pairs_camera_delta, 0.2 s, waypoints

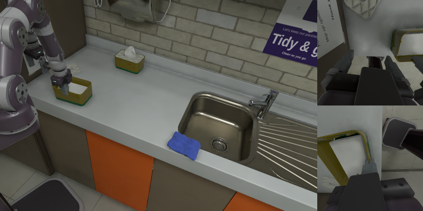R -478 -70 1133, -9 70 71, -29 67 -69, 2. L -636 -201 1162, -11 74 67, 85 42 -32, 94. Base. Camera 833, 11 -74 -67

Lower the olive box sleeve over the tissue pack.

R: position x=+0 y=-1 z=+3 rotation rx=-1.5 ry=-0.5 rz=+0.3 grip=-2 | L: position x=+0 y=+0 z=+0 rotation rx=-0.1 ry=+0.0 rz=+0.0 | base forward=+0 left=+0 turn_left=+0.0
